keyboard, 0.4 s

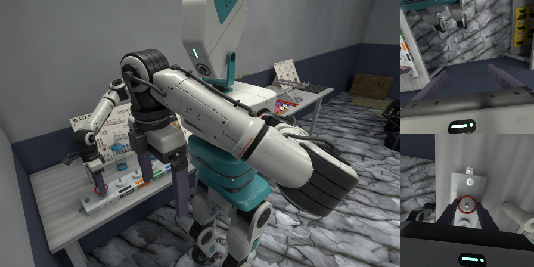R -461 654 709, 0 100 0, -66 0 75, 58. L -89 330 345, 0 100 0, 65 0 -76, 128. Base. Camera 1516, -1 48 88, 100 2 0

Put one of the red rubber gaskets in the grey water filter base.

R> d2 f10 w2 x3
